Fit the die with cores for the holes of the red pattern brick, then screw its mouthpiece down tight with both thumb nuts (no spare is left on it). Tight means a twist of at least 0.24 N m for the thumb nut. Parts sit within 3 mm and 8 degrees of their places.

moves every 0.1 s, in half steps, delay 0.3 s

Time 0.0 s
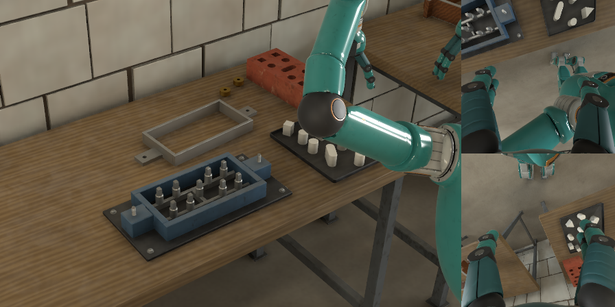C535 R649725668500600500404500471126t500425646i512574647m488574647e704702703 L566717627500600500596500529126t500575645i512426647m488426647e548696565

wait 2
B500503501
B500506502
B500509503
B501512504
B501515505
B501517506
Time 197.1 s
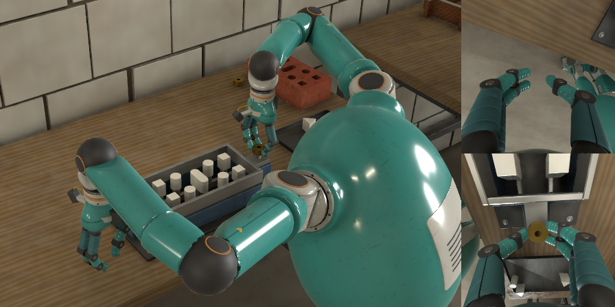C535 R524776652500600500440500580023t500477645i512519646m488517646e557723719 L446756527501600500562500579024t500521646i512480646m488480647e496711474

R501502498
hold
R500502500
R500502500
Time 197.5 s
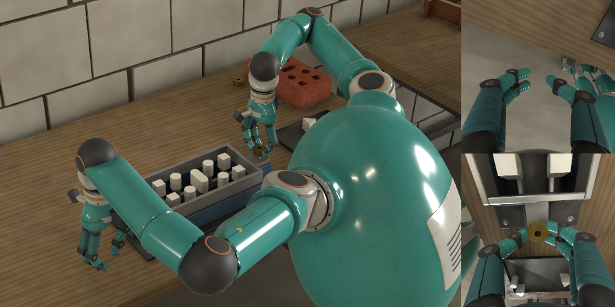C535 R524776651500600500440500580023t500477645i512519646m488517646e556723719 L446756527501600500562500579024t500521646i512480646m488480647e496711474

R500502500
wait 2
Rt500510497i500491498m500492498
Ri500492498m500493498
Rt500509497i500493498
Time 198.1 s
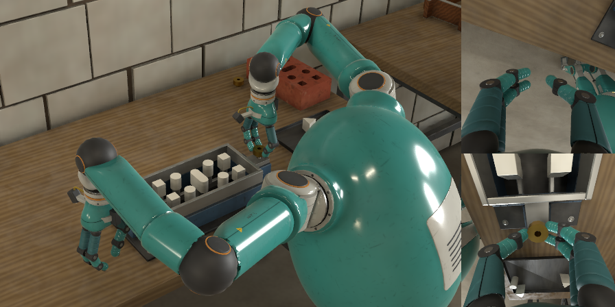C535 R524777651500600500440500580024t500477645i512519646m488517646e556723719 L446756527501600500562500579024t500521646i512480646m488480647e496711474

Rm500494498
Rt500508498
hold
hold
hold
hold
hold
hold
hold
hold
hold
Ri500494498
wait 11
R500502500500506500500
R500502500500518500500
R500502500500528500500
R500502500498530499500
R500500500498532499500
R500500500500532500500
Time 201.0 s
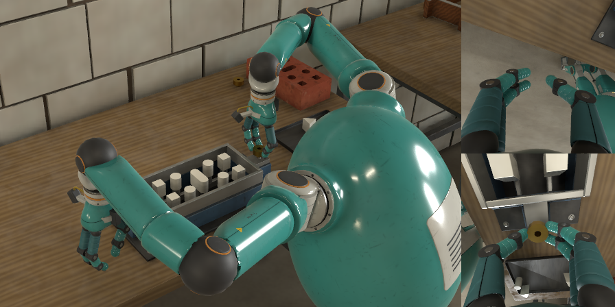C535 R524777651500600500447499585024t500477645i512519646m488517646e556723719 L446756527501600500562500579024t500521646i512480646m488480647e496711474

R500502500500532500500
R500502500500532500500
R500500500500532500500
R500500500500530500500
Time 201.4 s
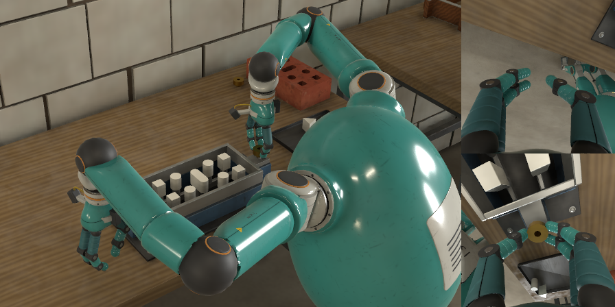C535 R524777651500600500471500596024t500477645i512519646m488517646e557723719 L446756527501600500562500579024t500521646i512480646m488480647e496711474

R500502500500530500500
R500502500500532500500
R499500502500532500500
R499500502500530500500
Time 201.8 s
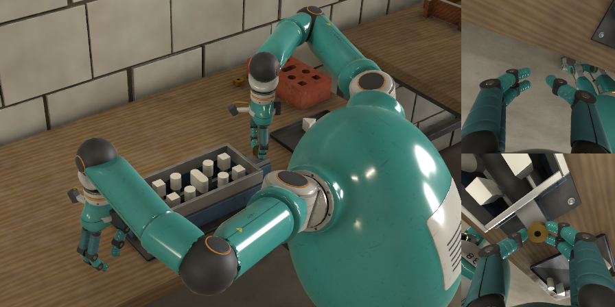C535 R524777651500600500491500600024t500477645i512519646m488517646e557722719 L446756527501600500562500579024t500521646i512480646m488480647e496711474

R500500500500530500500
R500500500500532500500
R500500500500532500500
R500502500500532500500
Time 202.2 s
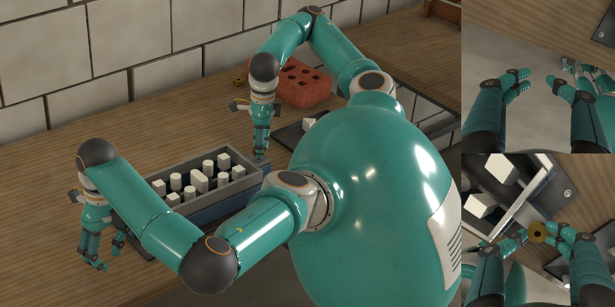C535 R524777651500600500514500599024t500477645i512519646m488517646e557722719 L446756527501600500562500579024t500521646i512480646m488480647e496711474

R500502500500524500500
R500500500500512500500
hold
hold
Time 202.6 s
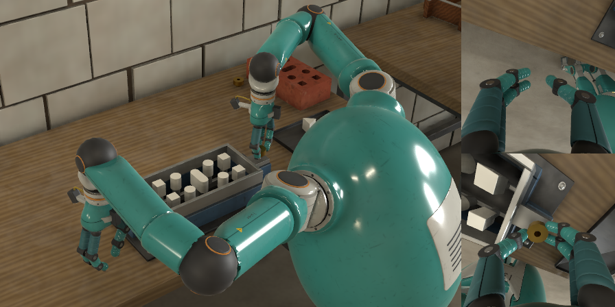C535 R524777651500600500538500593024t500477645i512519646m488517646e557721718 L446756527501600500562500579024t500521646i512480646m488480647e496711474

R500502500500504500500
R500502500500530500500
R500500500500558500500
R498500499500574500500
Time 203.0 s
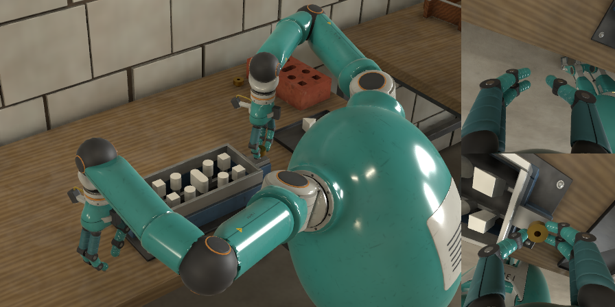C535 R524777651500600500540500592024t500477645i512519646m488517646e557721718 L446756527501600500562500579024t500521646i512480646m488480647e496711474

R498502499500578500500
R500502500500580500500
R499500502500578500500
R499500502500578500500
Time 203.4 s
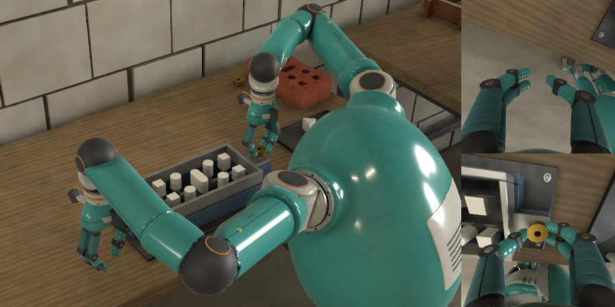C535 R524777651500600500574500567024t500477645i512519646m488517646e557720718 L446756527501600500562500579024t500521646i512480646m488480647e496711474

R499502502500578500500
R499502502500578500500
R499500502500578500500
R499500502500578500500
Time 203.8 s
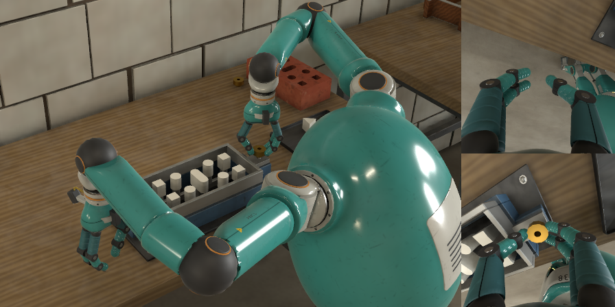C535 R524777651500600500599500515024t500477645i512519646m488517646e557719718 L446756527501600500562500579024t500521646i512480646m488480647e496711474

R499500502500578500500
R499500502500578500500
R499502502500578500500
R499502502500578500500
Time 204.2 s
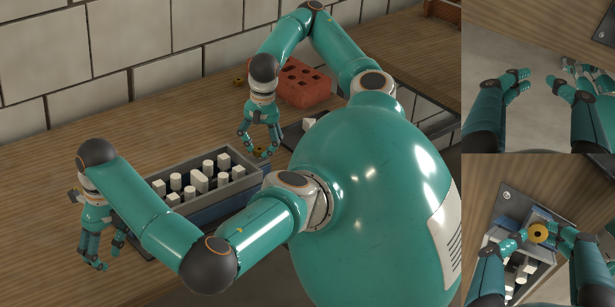C535 R524777651500600500591500458024t500477645i512519646m488517646e557718718 L446756527501600500562500579024t500521646i512480646m488480647e496711474

R499500502500580500500
R499500502500580500500
R499500502500574500500
R499500502500548500500
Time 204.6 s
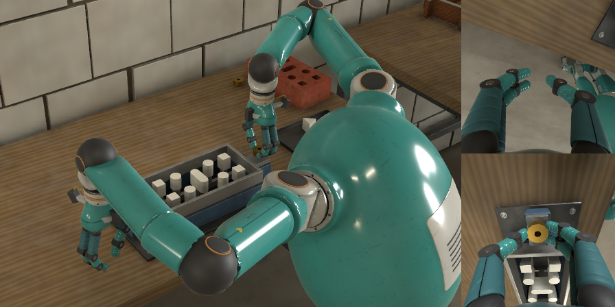C535 R524777651500600500546500411024t500477645i512519646m488517646e557716718 L446756527501600500562500579024t500521646i512480646m488480647e496711474

R500500503500520500500
hold
hold
R500500500500500500500t500506498i500495499m500495499
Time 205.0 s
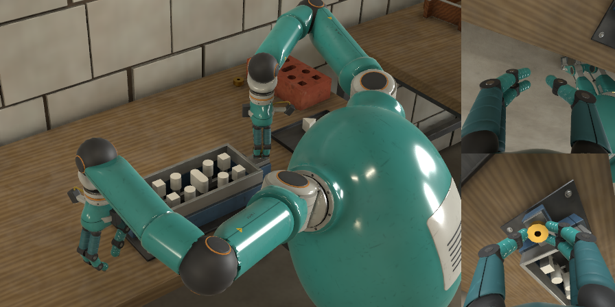C535 R523777651500600500512500401024t500477645i512520646m488517646e557716717 L446756527501600500562500579024t500521646i512480646m488480647e496711474

Rt500502499i500498499m500498499
Rt500499500i500501500m500501500
Rt500498500i500502500m500502500
Rt500497500i500503500m500503500
Rt500497500i500503500m500504500
Rt500498500i500503500
Rm500505500
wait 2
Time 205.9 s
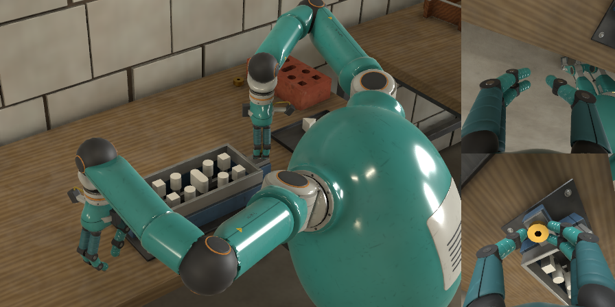C535 R523777651500600500511500401031t500474645i512523646m488521647e557716717 L446756527501600500562500579024t500521646i512480646m488480647e496711474

hold
hold
hold
hold
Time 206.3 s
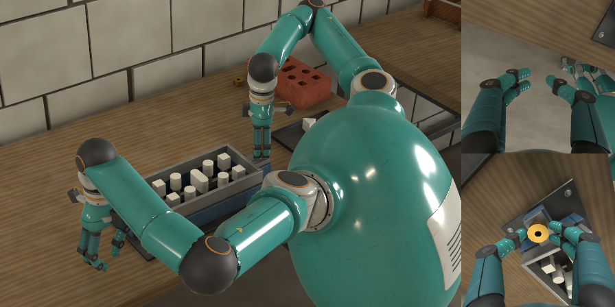C535 R523777651500600500511500401035t500473645i512525647m488526647e557716717 L446756527501600500562500579024t500521646i512480646m488480647e496711474

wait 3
R500500500500488500500
R502500501500464500500
R502500501500446500500
R502500501500438500500
R500500500500438500500
R500500500500438500500
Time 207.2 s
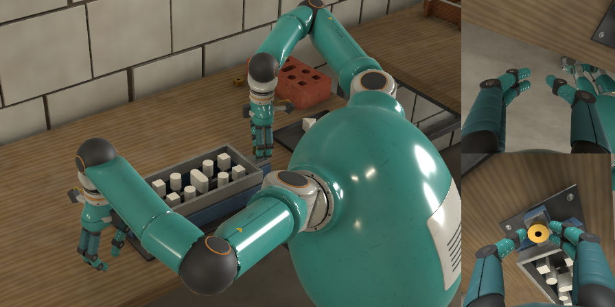C535 R524777651500600500534500406035t500473645i512525647m488526647e557717718 L446756527501600500562500579024t500521646i512480646m488480647e496711474

R500500500500438500500
R500500500500438500500
R500500500500438500500
R500500500500438500500
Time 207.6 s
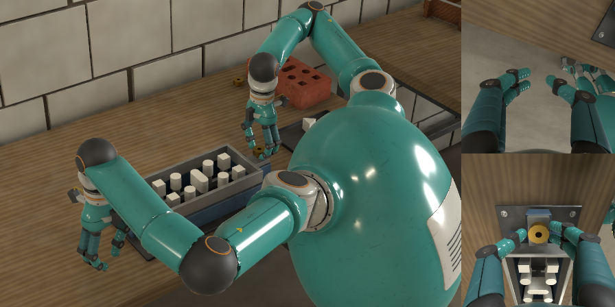C535 R524777651500600500569500427035t500473645i512525647m488526647e557718718 L446756527501600500562500579024t500521646i512480646m488480647e496711474

R500500500500438500500
R500500500500438500500
R500500500500438500500
R502500501500438500500
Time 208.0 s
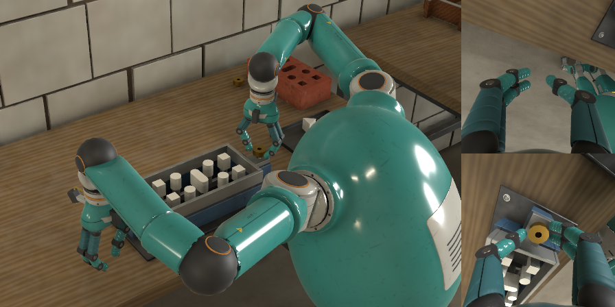C535 R524777651500600500596500471035t500473645i512525647m488526647e557721718 L446756527501600500562500579024t500521646i512480646m488480647e496711474

R502500501500438500500
R500500500500438500500
R498502499500436500500
R500500500502438501500
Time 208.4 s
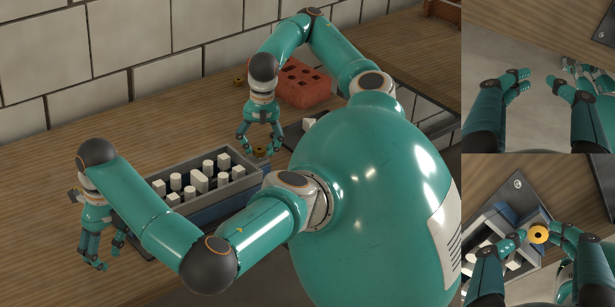C535 R524777651500600500599500511035t500473645i512525647m488526647e557723719 L446756527501600500562500579024t500521646i512480646m488480647e496711474

R500500500502438501500
R501500498500438500500
R501500498498438499500
R500500500500438500500
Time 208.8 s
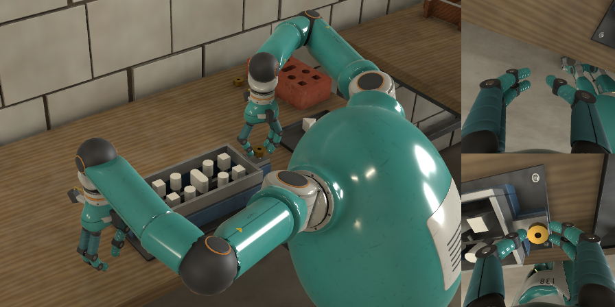C535 R524777651500600500584500555035t500473645i512525647m488526647e556725719 L446756527501600500562500579024t500521646i512480646m488480647e496711474

R499500502500438500500
R500500500500438500500
R500500500500438500500
R500500500500438500500
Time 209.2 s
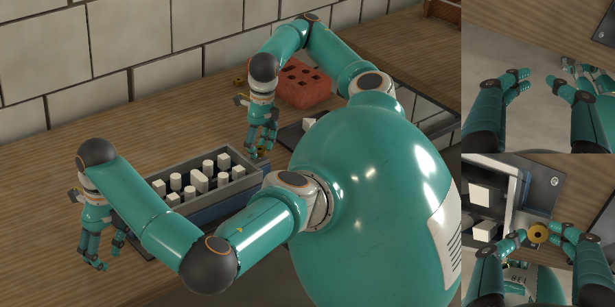C535 R524777651500600500545500589035t500473645i512525647m488526647e555728719 L446756527501600500562500579024t500521646i512480646m488480647e496711474

R500500500500438500500
R500500500500450500500
R500500500500474500500
hold
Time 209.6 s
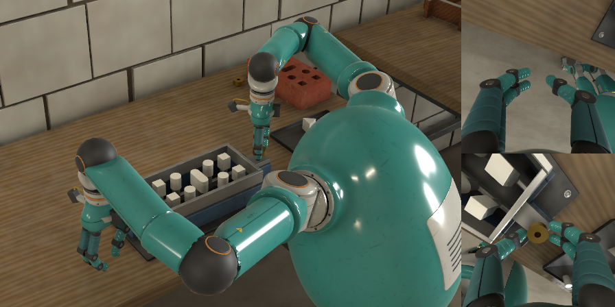C535 R524777651500600500500500600035t500473645i512525647m488526647e555730718 L446756527501600500562500579024t500521646i512480646m488480647e496711474

hold
hold
hold
hold
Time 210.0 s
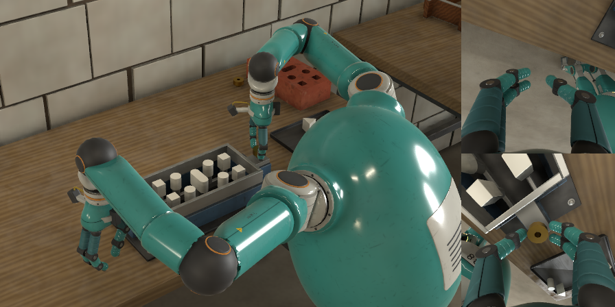C535 R524777651500600500489500599035t500473645i512525647m488526647e554731718 L446756527501600500562500579024t500521646i512480646m488480647e496711474

hold
Rt500505500i500495500m500495500
hold
Rt500505500i500495500m500495500
Rt500499500i500495500m500495500
Rt500499500i500495500m500495500
Rt500503499i500499499m500499499
Rt500508498i500497498m500497498
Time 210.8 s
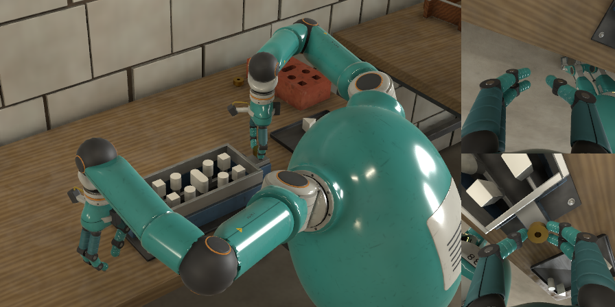C535 R524777651500600500489500599027t500475646i512519647m488520647e554731718 L446756527501600500562500579024t500521646i512480646m488480647e496711474

Rt500511497i500495498m500495498
Ri500494498m500494498
R500500500
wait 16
R500500500500514500500
R500500500500544500500
R500500500500568500500
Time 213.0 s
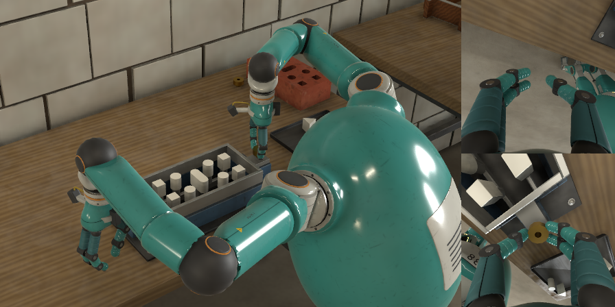C535 R524777651500600500489500599025t500478645i512519646m488520646e554731718 L446756527501600500562500579024t500521646i512480646m488480647e496711474

R500500500500578500500
R500500500500578500500
R499500502500578500500
R499500502500578500500
